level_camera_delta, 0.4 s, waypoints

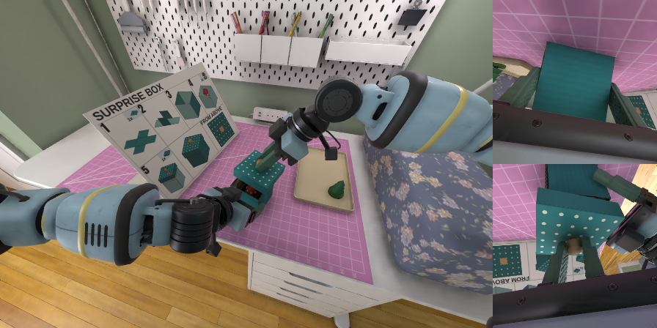R 39 310 314, -57 82 6, -14 -3 -99, 21. L -2 417 278, 44 61 66, -84 0 55, 90. Base. Camera 466, 0 71 70, 100 0 0

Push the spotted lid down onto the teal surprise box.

R493502498500495501480 L500500500 B500500500
